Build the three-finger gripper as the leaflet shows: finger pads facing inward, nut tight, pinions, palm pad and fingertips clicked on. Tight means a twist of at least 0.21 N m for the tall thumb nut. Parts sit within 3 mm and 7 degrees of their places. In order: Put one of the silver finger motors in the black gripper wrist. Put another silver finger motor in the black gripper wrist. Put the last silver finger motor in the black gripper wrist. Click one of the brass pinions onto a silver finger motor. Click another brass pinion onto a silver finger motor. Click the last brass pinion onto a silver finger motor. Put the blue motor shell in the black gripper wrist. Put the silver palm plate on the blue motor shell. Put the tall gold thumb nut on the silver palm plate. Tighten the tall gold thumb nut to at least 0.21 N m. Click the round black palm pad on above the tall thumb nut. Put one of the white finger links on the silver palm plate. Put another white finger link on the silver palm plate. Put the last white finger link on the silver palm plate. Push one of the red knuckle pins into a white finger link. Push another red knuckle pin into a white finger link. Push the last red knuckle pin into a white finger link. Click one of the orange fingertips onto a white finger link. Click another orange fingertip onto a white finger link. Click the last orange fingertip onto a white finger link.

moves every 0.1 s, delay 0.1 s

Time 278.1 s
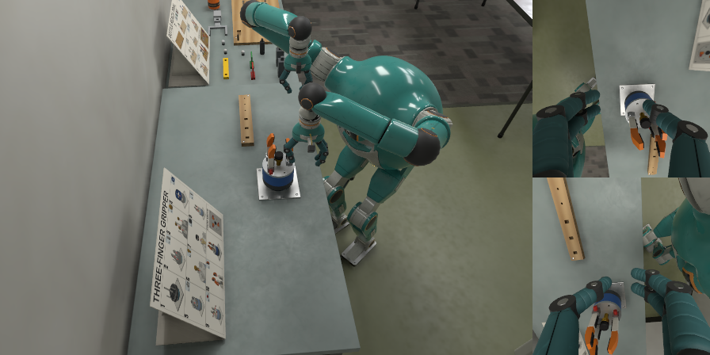C550 R528721540500600500600500502026t500478645i512521647m488521647e490683600 L532722457500600500400500501059t500539646i512463647m488463647e599680429

hold
hold
hold
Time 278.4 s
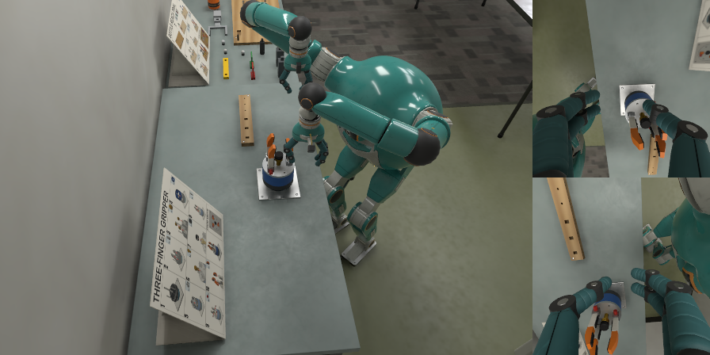C550 R528721540500600500600500502026t500478645i512521647m488521647e490683600 L532722457500600500400500501059t500539646i512463647m488463647e599680429

done
